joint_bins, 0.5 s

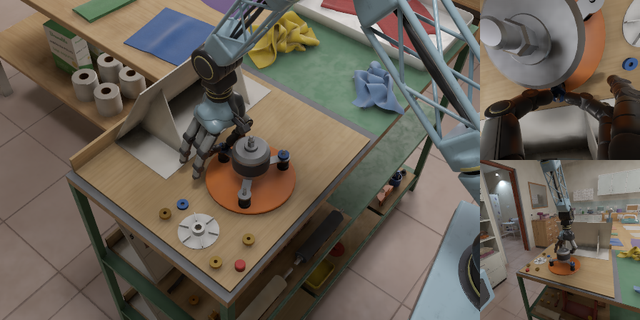R joints 18 48 4 99 -6 34 -76, 712 -180 68, -3 0 -100, 41 91 -1, 18, tips 0 -24 158, 30 95 176, 0 17 160, -30 94 176. Torso joints 630. Camera 212 578 1102, 33 -55 -77, -86 -51 0

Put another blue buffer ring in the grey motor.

121 115 126 127 133 142 143 41 128 122 129 128 137 123 128 137 130 128 137 123 128
